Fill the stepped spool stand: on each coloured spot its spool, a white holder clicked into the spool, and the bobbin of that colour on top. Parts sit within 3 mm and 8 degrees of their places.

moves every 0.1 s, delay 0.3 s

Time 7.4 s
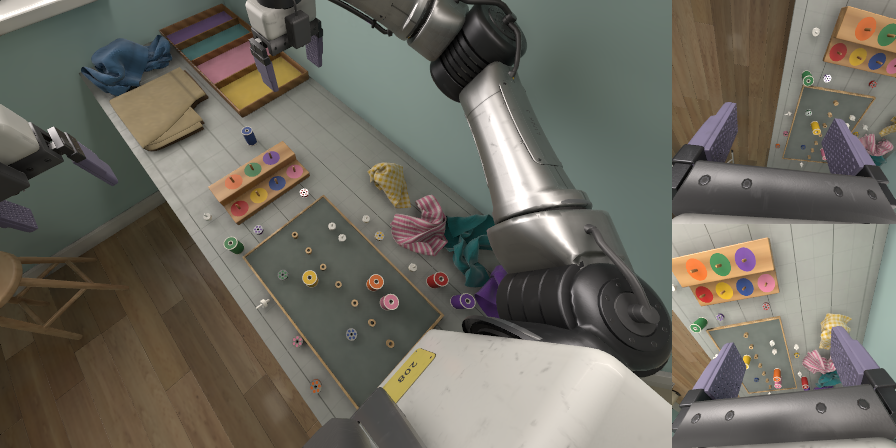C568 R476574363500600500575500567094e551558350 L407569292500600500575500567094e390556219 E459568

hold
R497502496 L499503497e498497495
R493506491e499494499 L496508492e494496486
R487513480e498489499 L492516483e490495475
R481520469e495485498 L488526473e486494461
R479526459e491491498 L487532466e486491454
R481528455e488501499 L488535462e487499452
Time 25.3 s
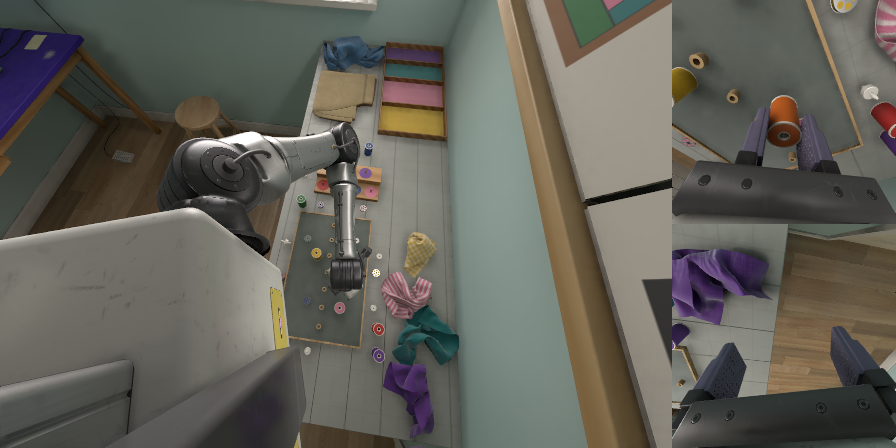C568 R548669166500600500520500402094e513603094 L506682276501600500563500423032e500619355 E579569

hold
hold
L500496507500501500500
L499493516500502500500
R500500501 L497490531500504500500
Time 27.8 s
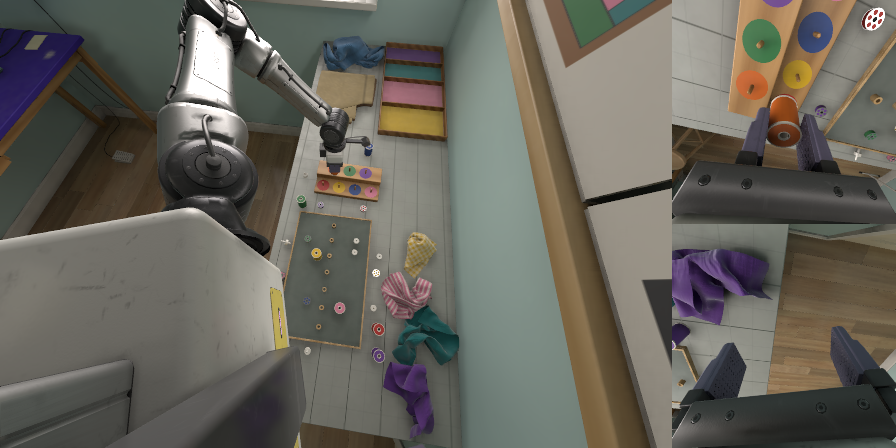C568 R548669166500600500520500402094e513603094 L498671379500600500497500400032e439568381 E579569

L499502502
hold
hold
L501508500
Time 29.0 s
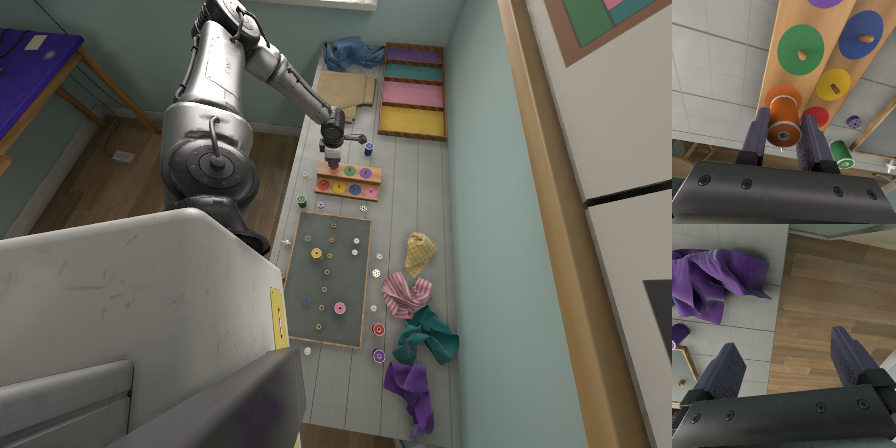C568 R548669166500600500520500402094e513603094 L498682386500600500494500400032e446573382 E579569

hold
hold
hold
hold
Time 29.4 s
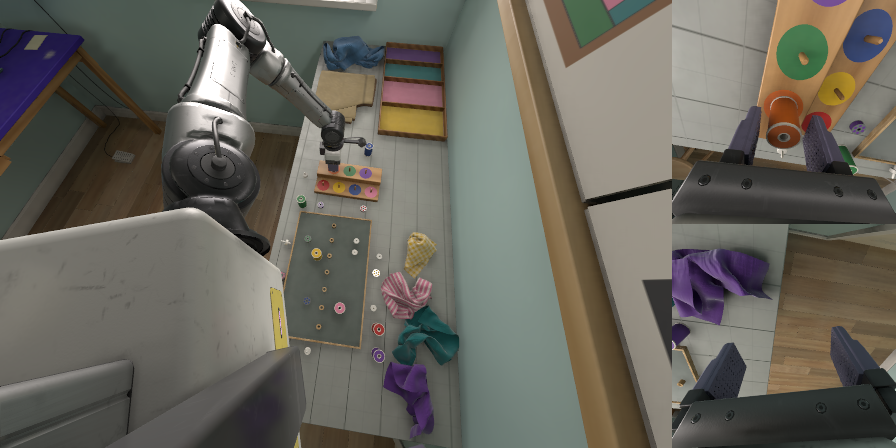C568 R548669166500600500520500402094e513603094 L498684386500600500494500400048e447574382 E579569

L500492500
L501484500
L505477504
L512475509
L526480519
L537489527
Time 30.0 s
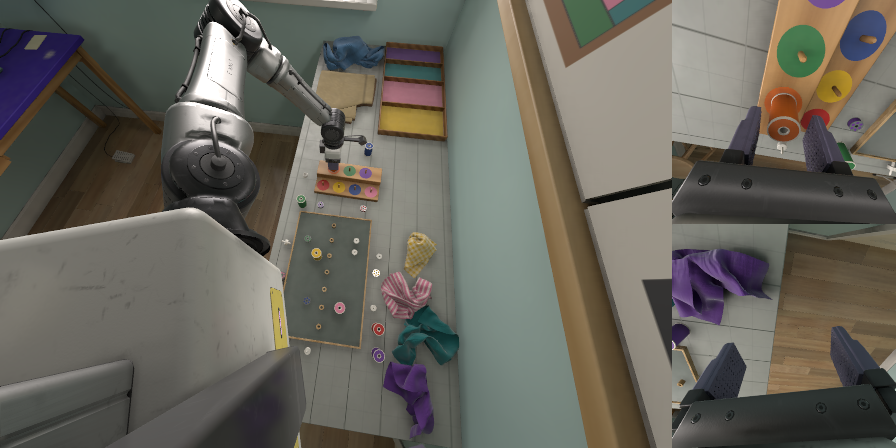C568 R548669166500600500520500402094e513603094 L498680386500600500494500400048e444571382 E579569

L543498531
L544505532e543514502
L543511531
L543514531
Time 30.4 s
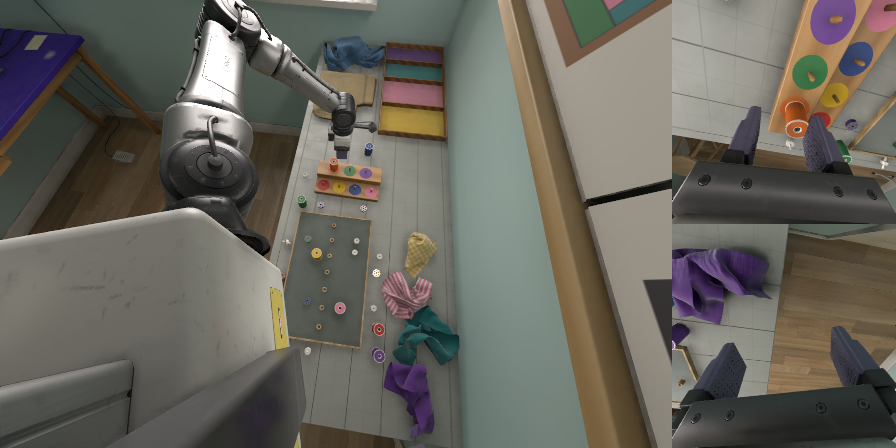C568 R548669166500600500520500402094e513603094 L510673395500600500494500400048e451574383 E579569

L536522527
L529527522
L518525513
L508518506
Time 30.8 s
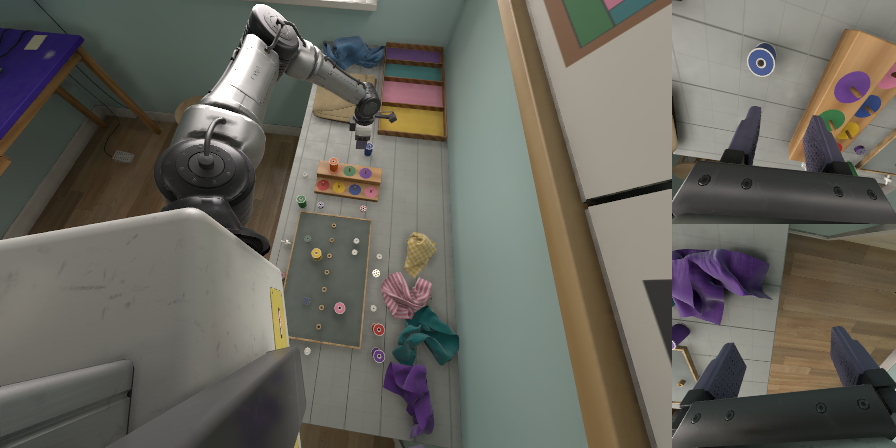C568 R548669166500600500520500402094e513603094 L528678408500600500494500400048e472582381 E579569

L501510503
hold
hold
hold
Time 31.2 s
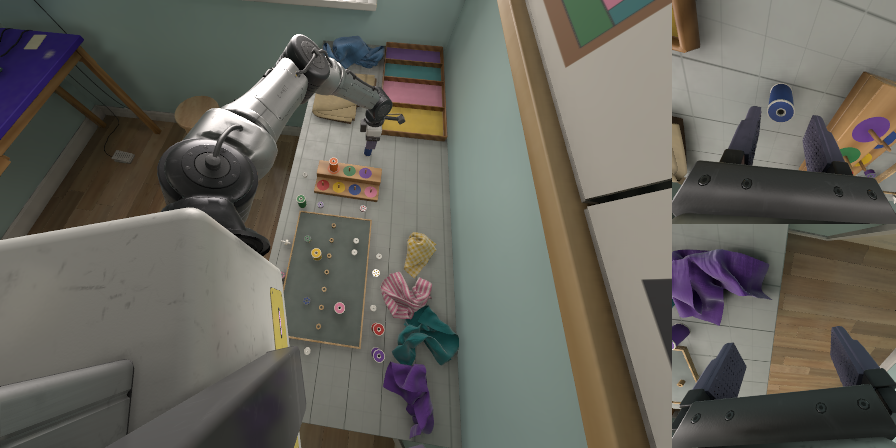C568 R548669166500600500520500402094e513603094 L535687413500600500494500400048e481589378 E579569

L499507500
L498513501
L499517500
L500515500500500500477
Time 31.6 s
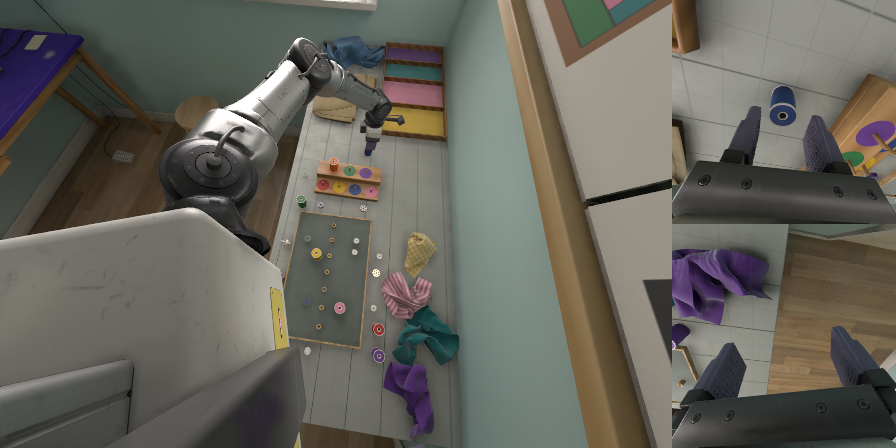C568 R548669166500600500520500402094e513603094 L534688413500600500494500400048e481590377 E579569

L500512500
L499508501
L500504501
hold
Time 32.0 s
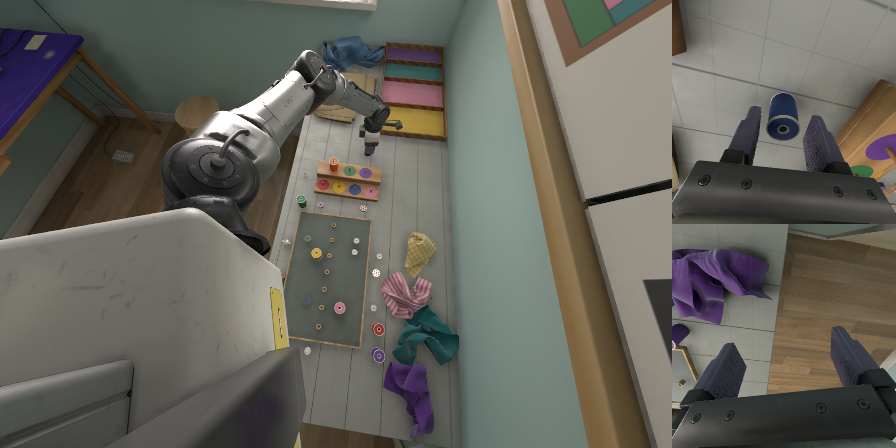C568 R548669166500600500520500402094e513603094 L534694413500600500494500400044e484595375 E579569

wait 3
L500501499500500500490
hold
hold
L500492499
L499482498
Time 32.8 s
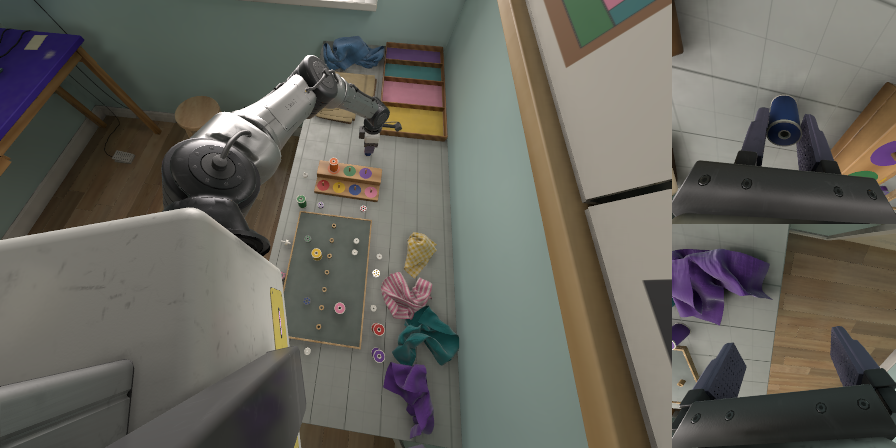C568 R548669166500600500520500402094e513603094 L534695413500600500494500400033e485596375 E579569

L497471494
L496467488e478469513
L495475485
L495486486
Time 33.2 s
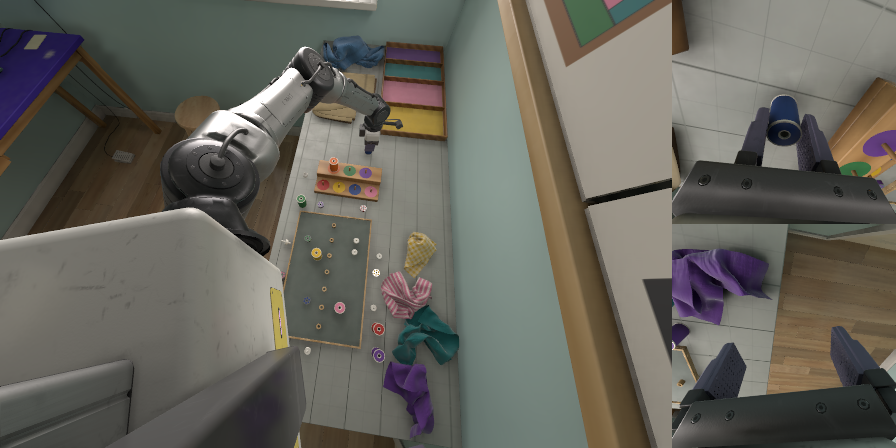C568 R548669166500600500520500402094e513603094 L534686411500600501494501400032e480590378 E579569

L496494491
hold
hold
hold
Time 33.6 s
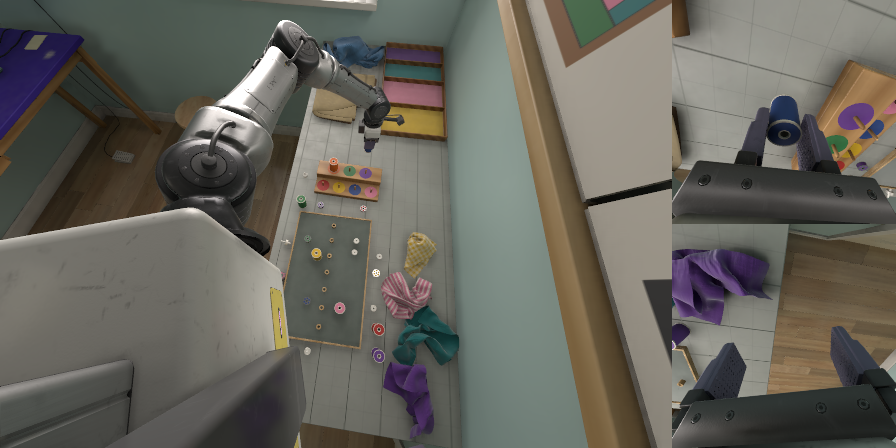C568 R548669166500600500520500402094e513603094 L532680407500600500494500400032e474583381 E579569

L500494498
L498488493
L493486479
L487488463
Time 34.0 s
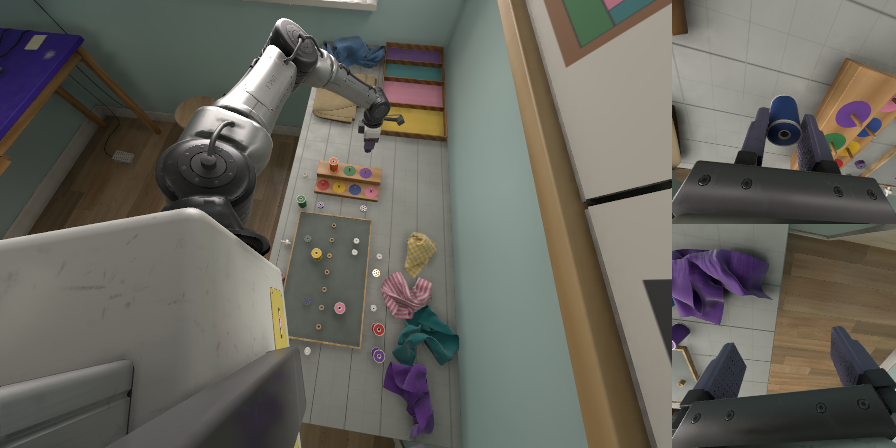C568 R548669166500600500520500402094e513603094 L532679406500600500494500400032e473582381 E579569

L484491453
L483493449
L483496448
L483500449
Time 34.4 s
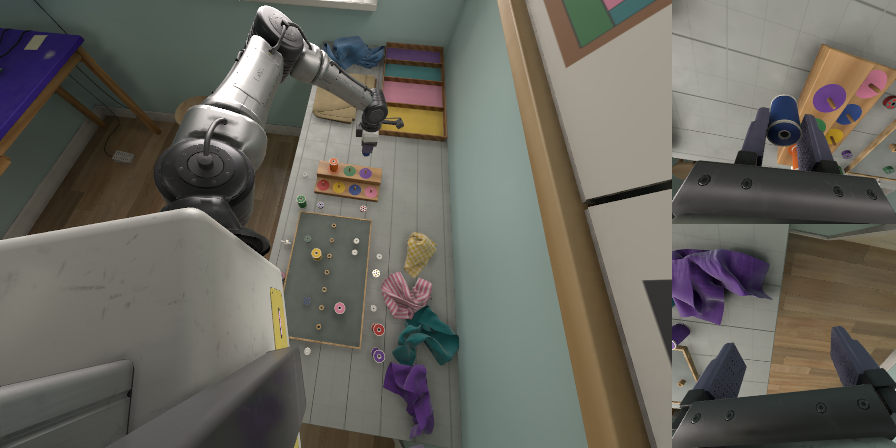C568 R548669166500600500520500402094e513603094 L527674393500600501494501400032e464577383 E579569

L485510454
L487518462499500501500
L492520476
L497516489e512505499
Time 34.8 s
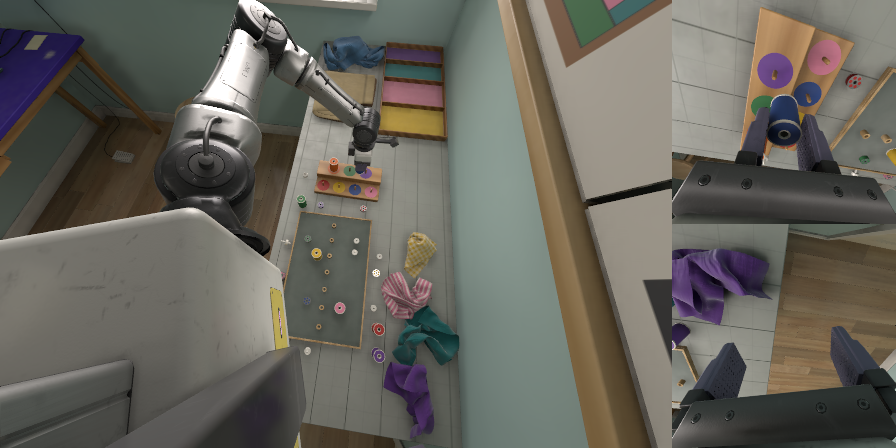C568 R548669166500600500520500402094e513603094 L520675372500600501494501400032e458576383 E579569

L499509498
hold
hold
hold
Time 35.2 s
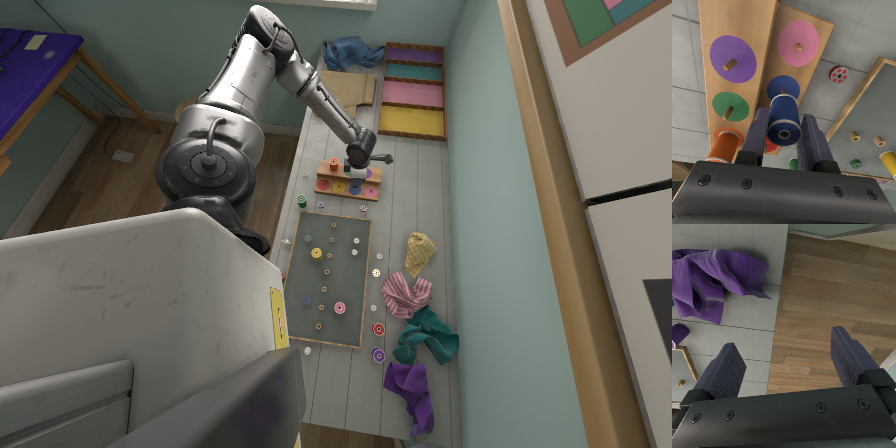C568 R548669166500600500520500402094e513603094 L518681366500600500494500400032e462578383 E579569

L501504500
L501509500
L500511500
L500511501
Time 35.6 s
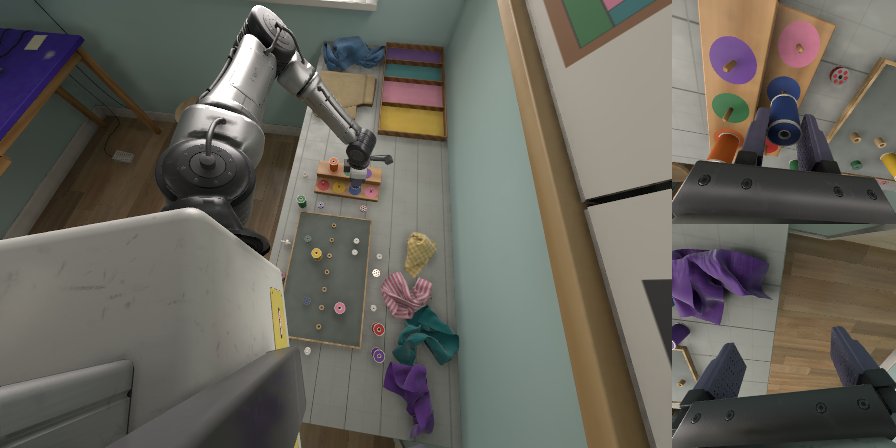C568 R550669166500600500521500402094e516603095 L519683366500600500495500400032e463579382 E579569

L500512501
L500513500500500500515
L500511500
L500508500
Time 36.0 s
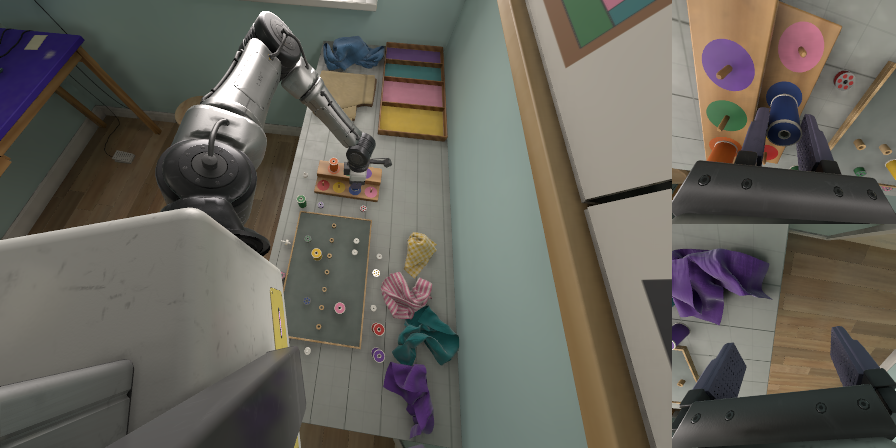C568 R550669166500600500521500402094e516603095 L519687366500600500495500400032e466581382 E579569

hold
L500501500
hold
hold
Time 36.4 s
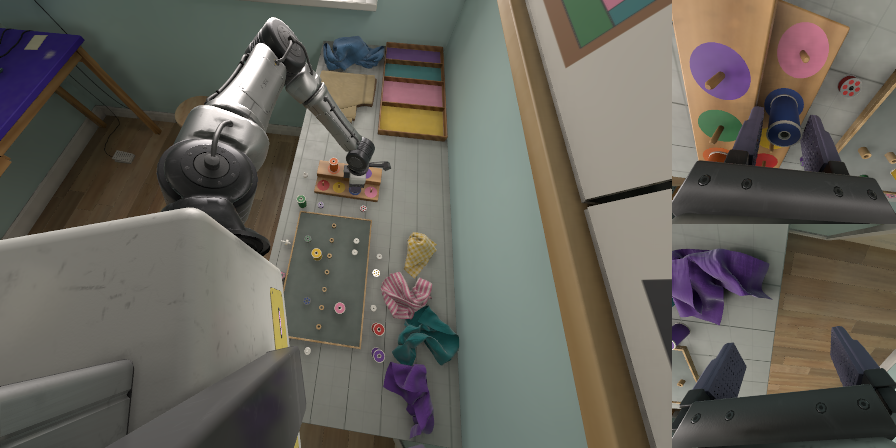C568 R550669166500600500521500402094e516603095 L519691366500600500495500400047e468583382 E579569

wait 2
L500492500
L498484499
L489480497
L477481494
L462486490
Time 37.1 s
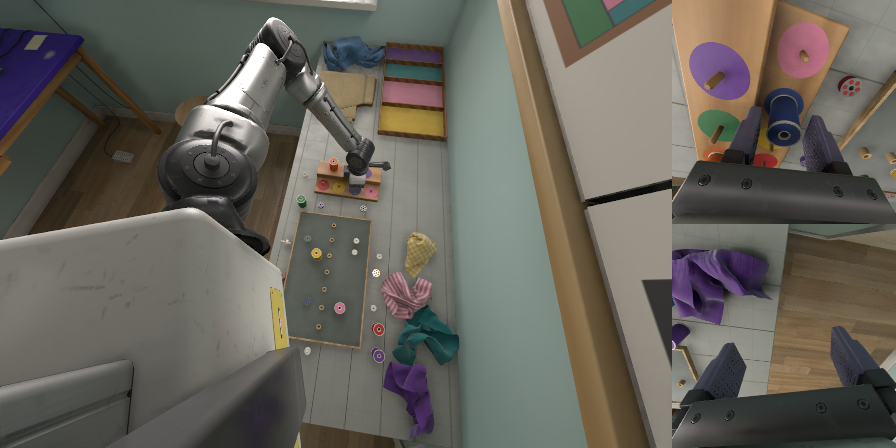C568 R548669166500600500520500402094e513603094 L518688366500600500494500400047e465581382 E579569

L451492487
L446496485500500500500
L445499484
L446501484
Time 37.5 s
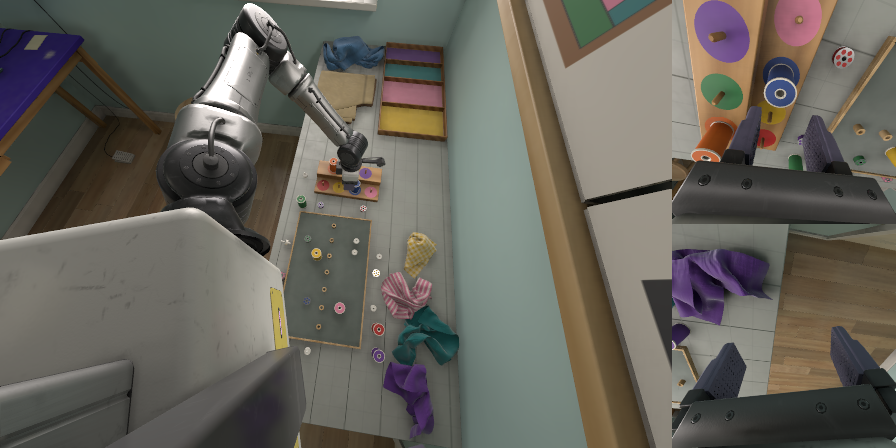C568 R550669166500600500521500402094e516603095 L507681363500600500495500400047e452576383 E579569

L447504485
L450507486
L455511488
L469513492
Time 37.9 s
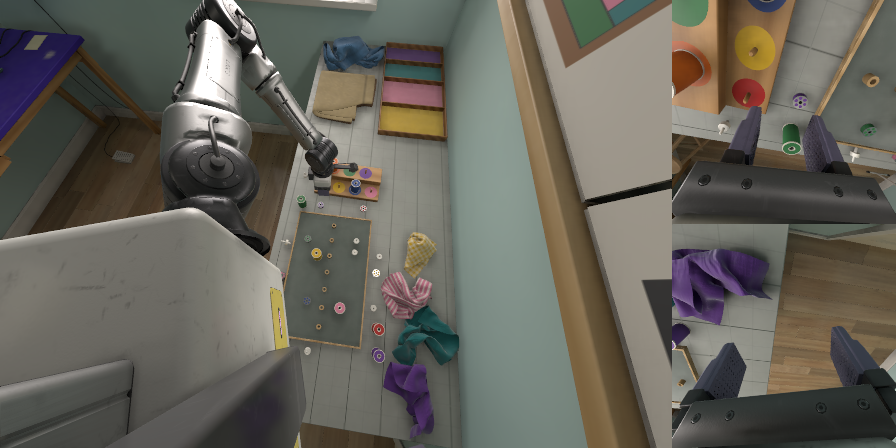C568 R548669166500600500520500402094e513603094 L483681356500600500494500400047e439570381 E579569

L484512495
L495507498
hold
hold
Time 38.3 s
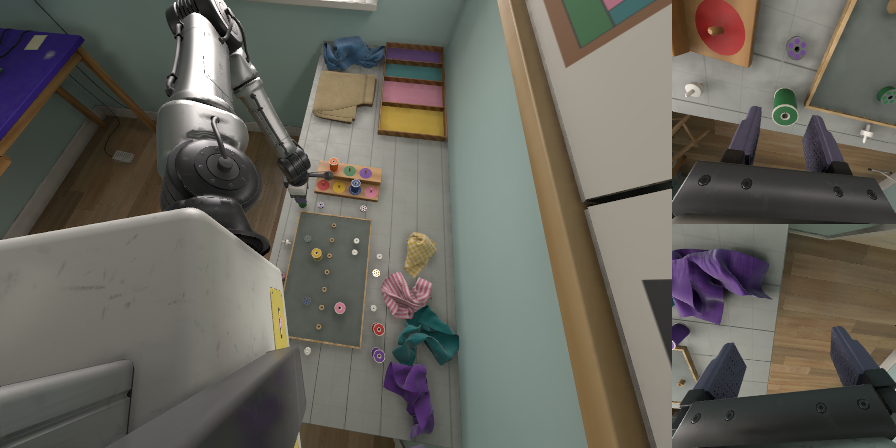C568 R548669166500600500520500402094e513603094 L468686352500600500494500400047e438570381 E579569

L500500500
L500501500
L500507500
L501513501
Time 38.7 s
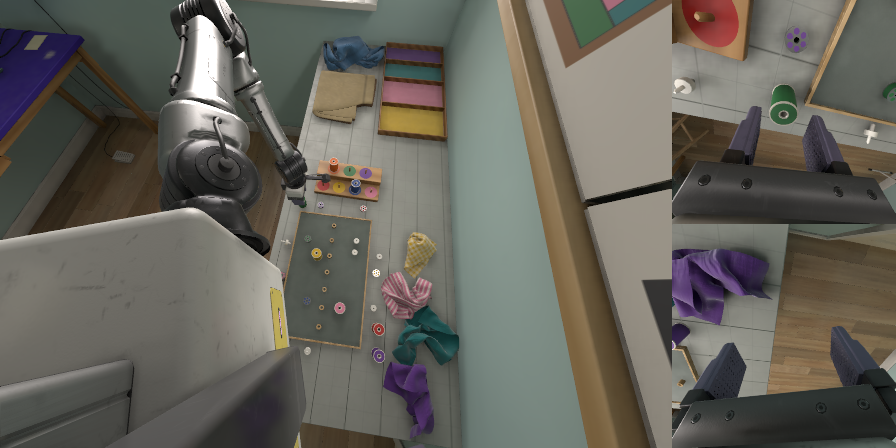C568 R550669166500600500521500402094e516603095 L467687351500600500495500400047e439570381 E579569

L501515500
L500514500500500500477
L499512500
L500508500
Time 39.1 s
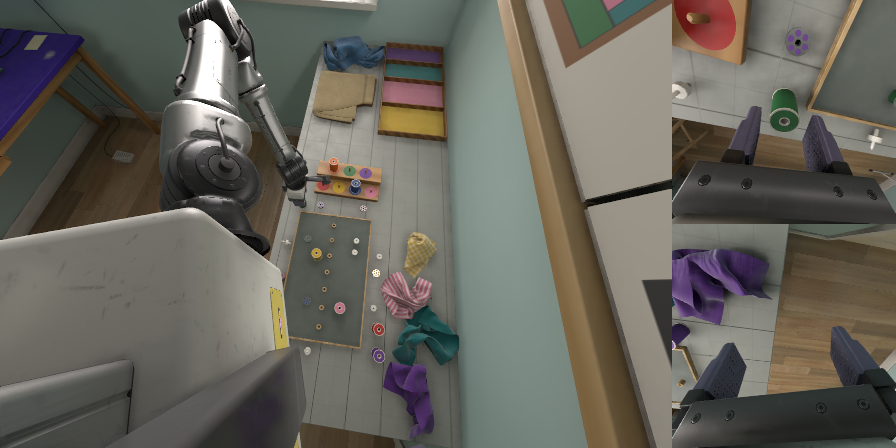C568 R548669166500600500520500402094e513603094 L467691352500600500494500400047e442573382 E579569

L501504500
L500501500
L500501500
hold
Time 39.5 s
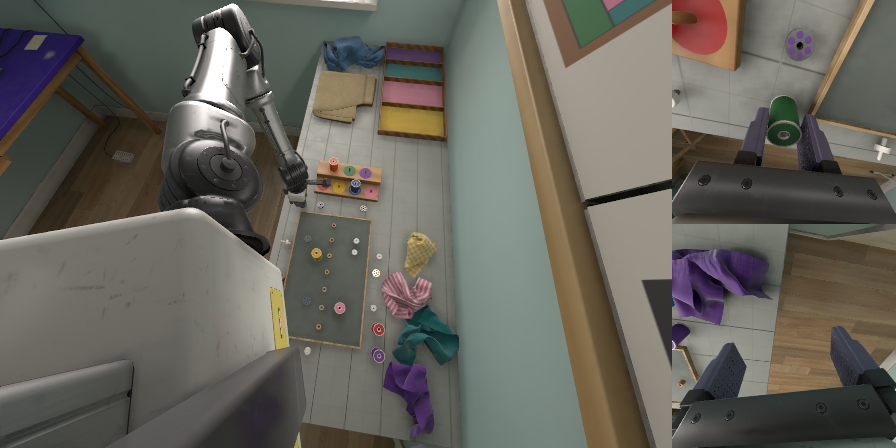C568 R550669166500600500521500402094e516603095 L468695352500600500495500400033e445576382 E579569

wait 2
L500493500
L501483501
L507471505
L513466510
L515473510
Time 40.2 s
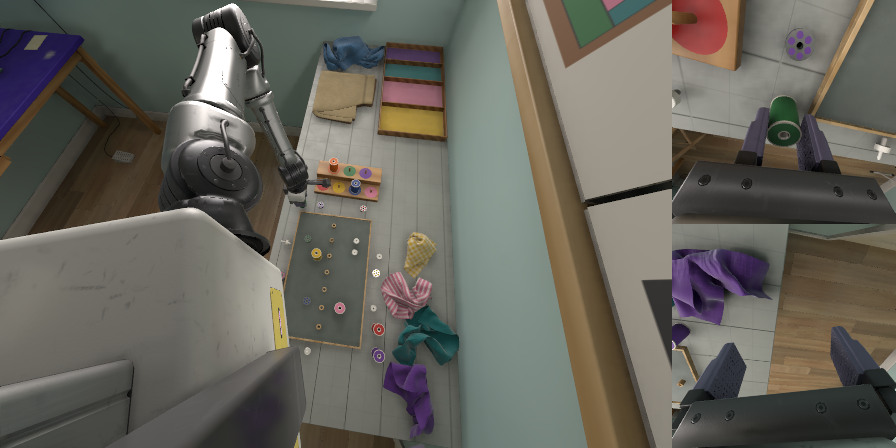C568 R550669166500600500521500402094e516603095 L468693352500600500495500400033e442573381 E579569

L512484508
L507493504
hold
hold
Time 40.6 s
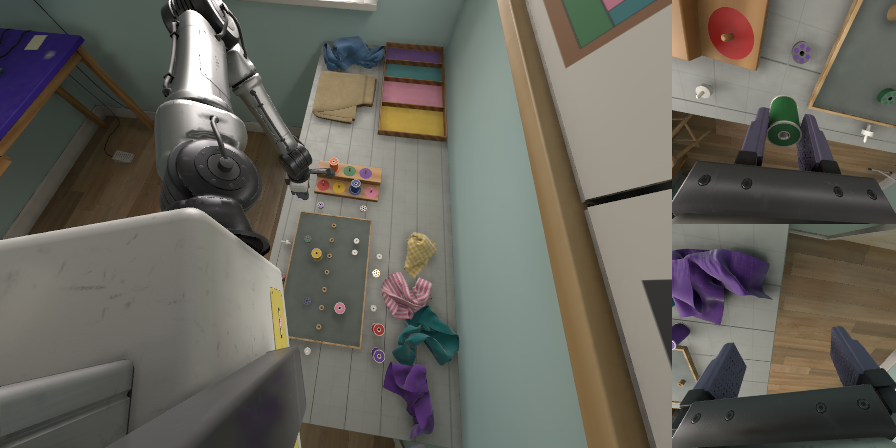C568 R550669166500600500521500402094e516603095 L472681355500600500495500400033e435566380 E579569

hold
L501494500
L503487502
L514485510
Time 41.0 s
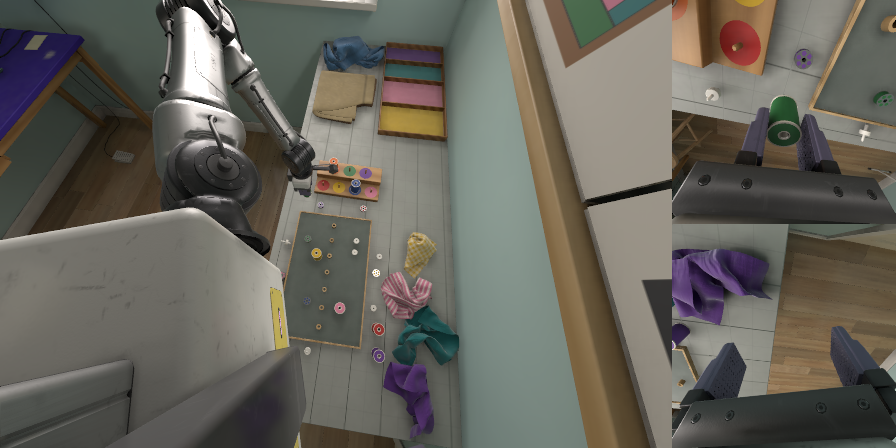C568 R550669166500600500521500402094e516603095 L474680356500600500495500400033e435566380 E579569

L526486519
L536487524
L539488527
L541490528
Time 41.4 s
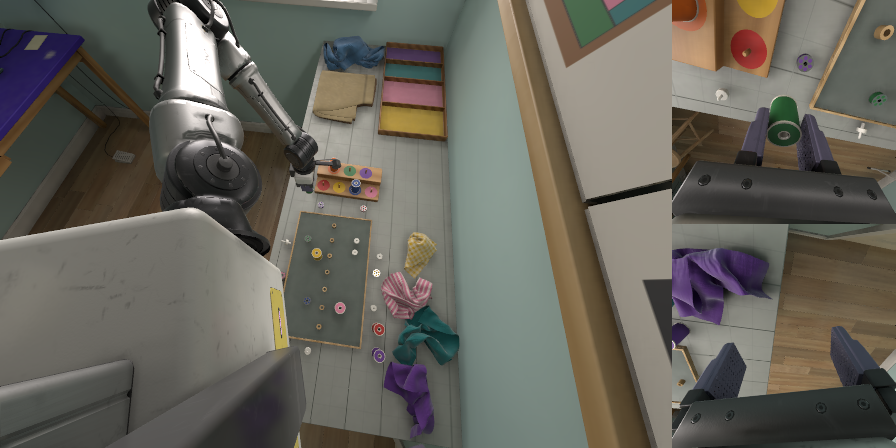C568 R548669166500600500520500402094e513603094 L479674360500600500494500400033e433563380 E579569

L542491528
L542494528
L541498528
L537505526
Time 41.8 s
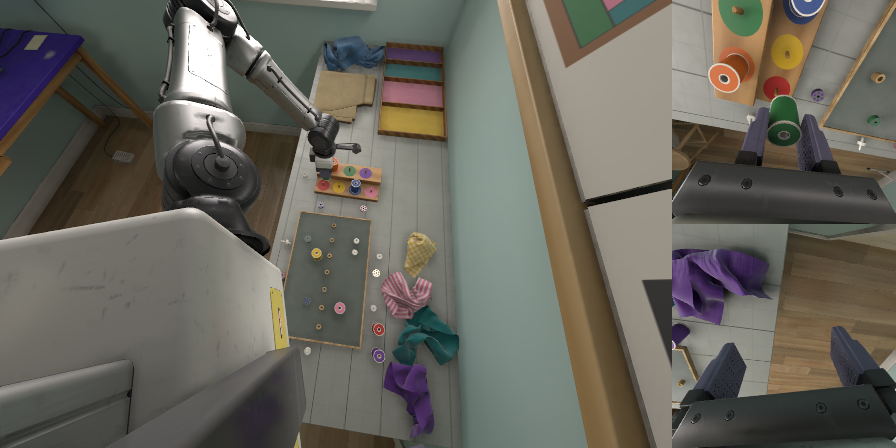C568 R548669166500600500520500402094e513603094 L496670371500600500494500400033e438566381 E579569

L532510521
L519513513
L508513506
L501508502
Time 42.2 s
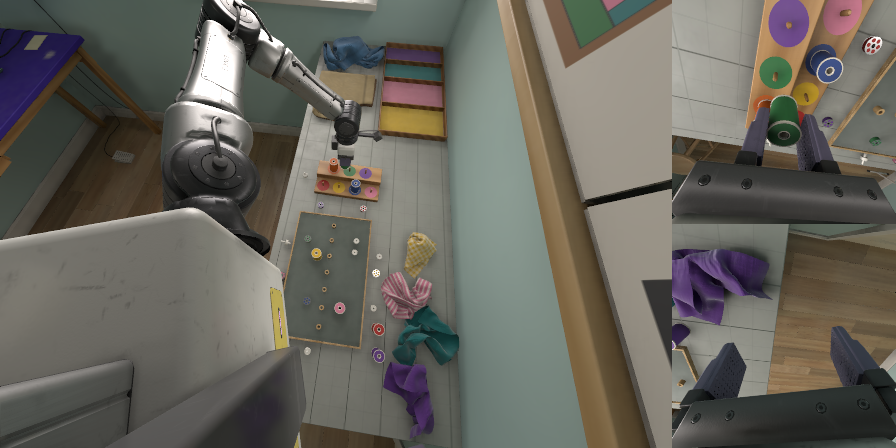C568 R550669166500600500521500402094e516603095 L513672383500600499495499400033e449573382 E579569

hold
L500500500
hold
hold
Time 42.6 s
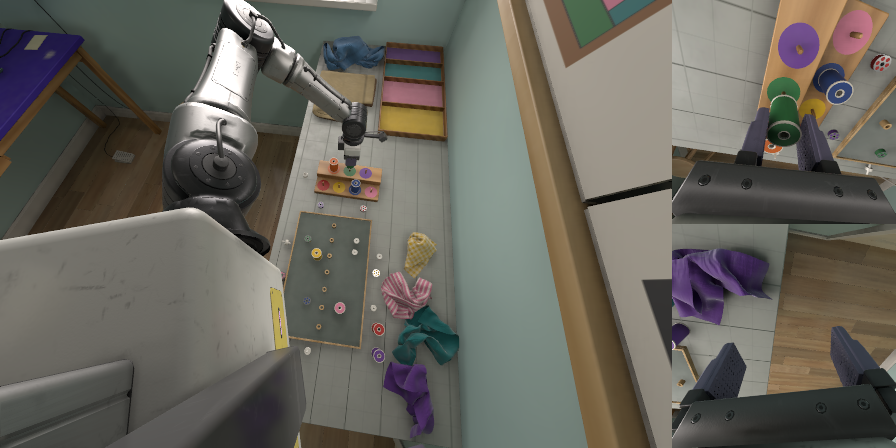C568 R548669166500600500520500402094e513603094 L514675383500600500494500400033e452575383 E579569

L500505500
L500509500
L499511500
L499511500
L500513500
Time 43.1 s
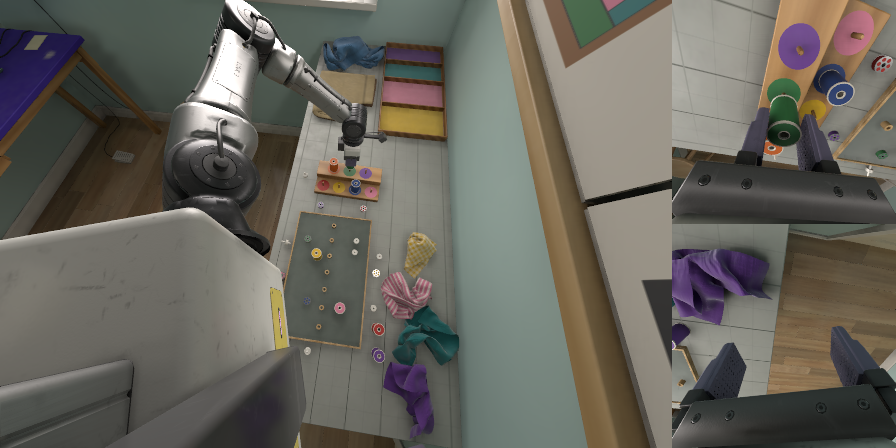C568 R550669166500600500521500402094e516603095 L514677384500600500495500400033e453576383 E579569

L500513500500500500515
L500511500
L500508500
hold
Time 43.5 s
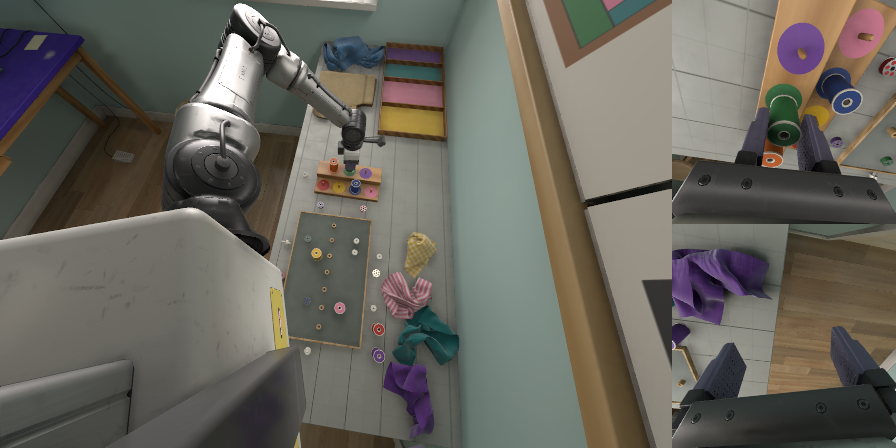C568 R550669166500600500521500402094e516603095 L514682384500600500495500400033e455579382 E579569

hold
hold
L500500500
hold
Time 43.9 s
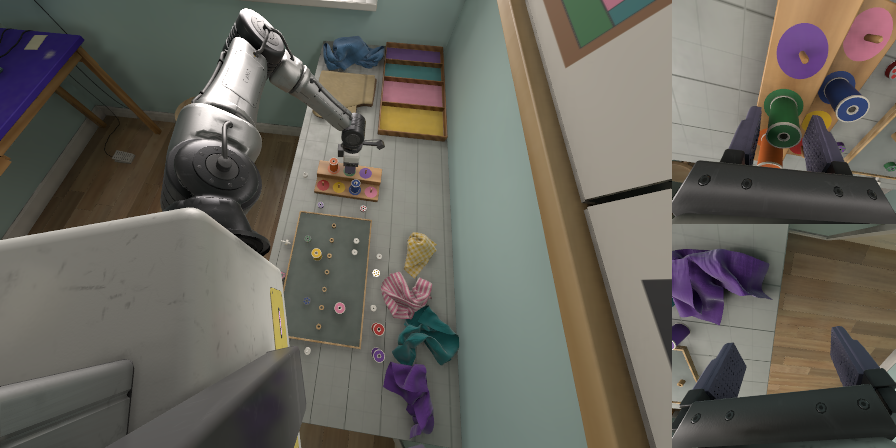C568 R550669166500600500521500402094e516603095 L514684384500600500495500400048e456580382 E579569

hold
L500492500
L500484500
L499475499
L498472493
L493477479
L487488463
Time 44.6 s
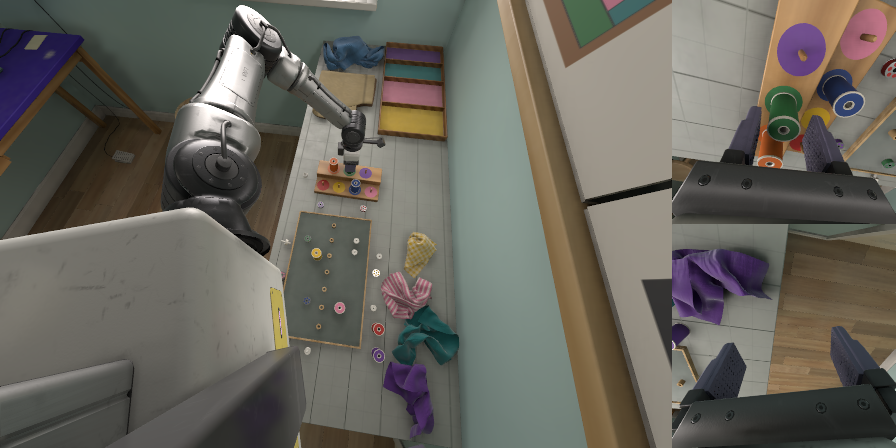C568 R550669166500600500521500402094e516603095 L514680384500600500495500400048e453577383 E579569

L482496452
L481498449
L482499449
L482501449
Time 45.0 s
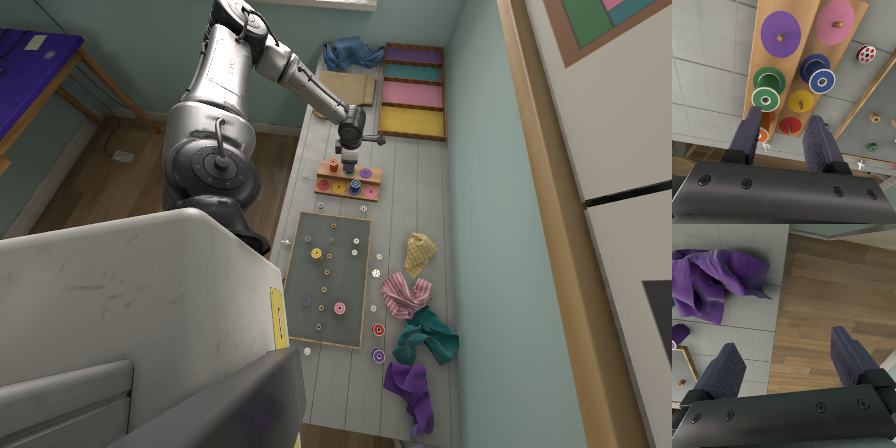C568 R550669166500600500521500402094e516603095 L510672373500600500495500400048e448573382 E579569

L482502449
L481503449
L481504448
L482505449e519517500
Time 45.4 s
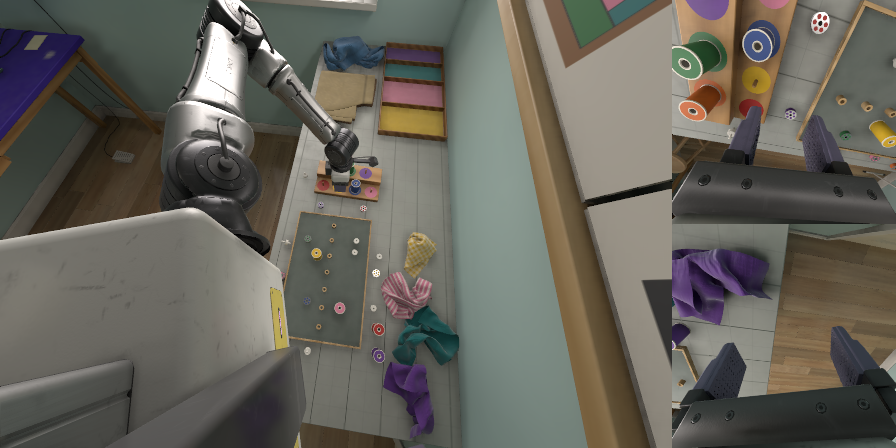C568 R550669166500600500521500402094e516603095 L501671348500600500495500400048e448574382 E579569

L482506449
L483507450
L481510449
L482513450
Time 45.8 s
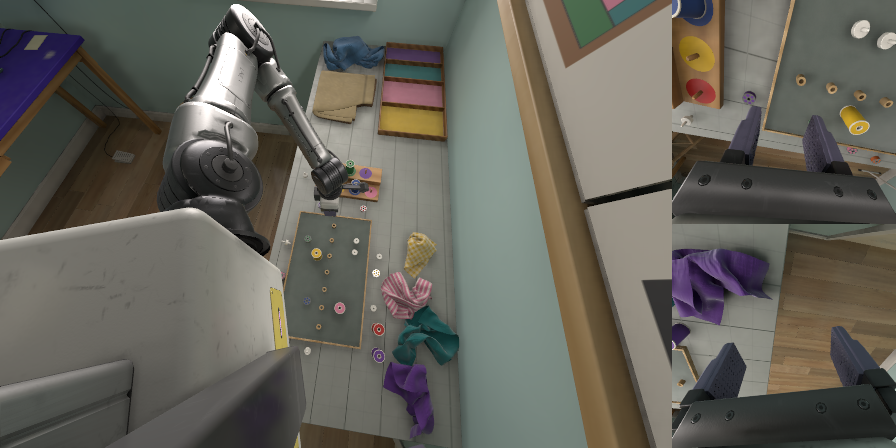C568 R550669166500600500521500402094e516603095 L495673329500600500495500400048e455581382 E579569

L484517455
L486519462
L491518476
L496515488
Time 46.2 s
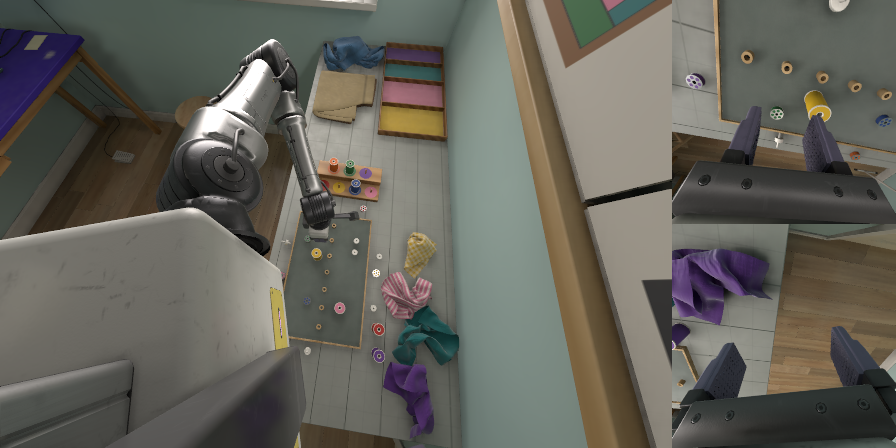C568 R550669166500600500521500402094e516603095 L487678308500600500495500400048e466598377 E579569

L499508497
hold
hold
L500507500
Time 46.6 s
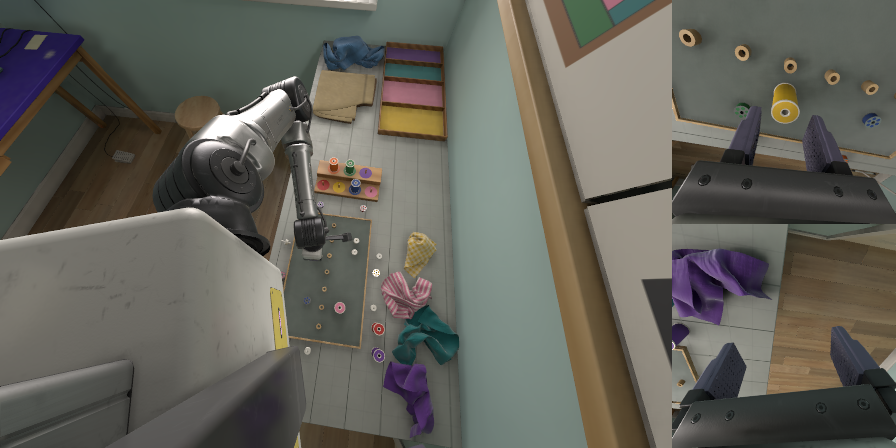C568 R550669166500600500521500402094e516603095 L484685299500600500495500400048e470607373 E579569

L500513500
L500516500e505506497
L500514500500500500477
L501511500
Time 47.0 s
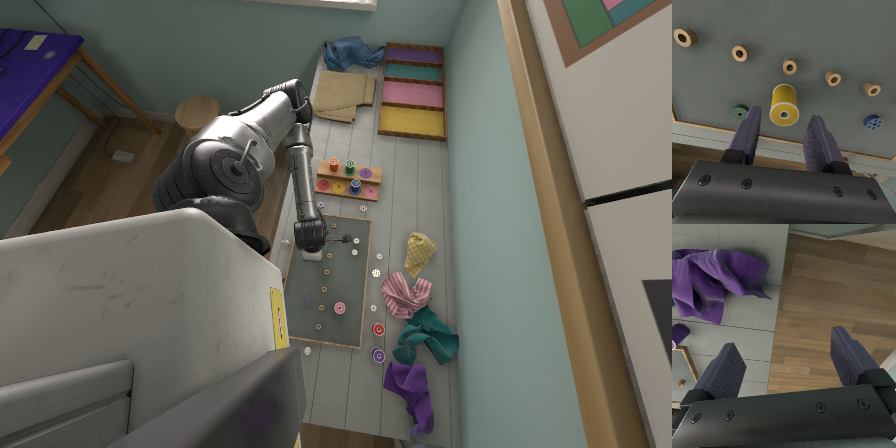C568 R550669166500600500521500402094e516603095 L484687299500600500495500400048e470608373 E579569

L500508500
hold
L500501500
L500500500
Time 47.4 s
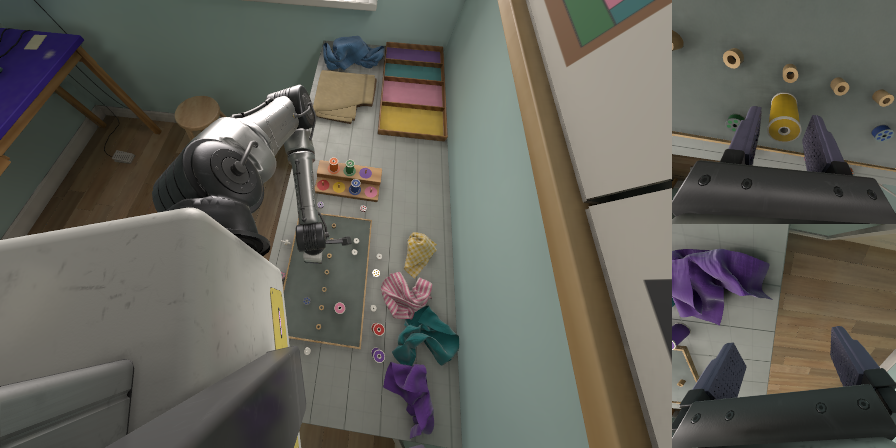C568 R548669166500600500520500402094e513603094 L483692299500600500494500400048e471610372 E579569

hold
hold
hold
L500492500500500500490
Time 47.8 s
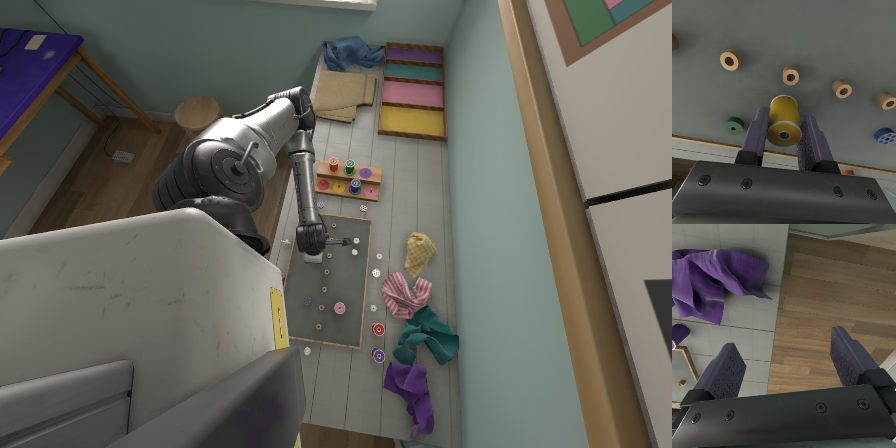C568 R548669166500600500520500402094e513603094 L483693299500600500494500400032e471610371 E579569

L501483503
L504476514
L507476525
L507482526
L505490520
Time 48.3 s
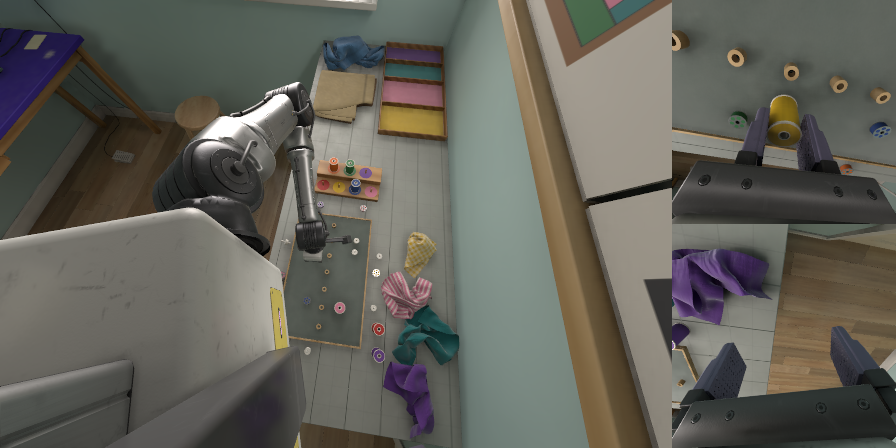C568 R548669166500600500520500402094e513603094 L484687301500600500494500400032e469606374 E579569

L503496509
hold
hold
hold
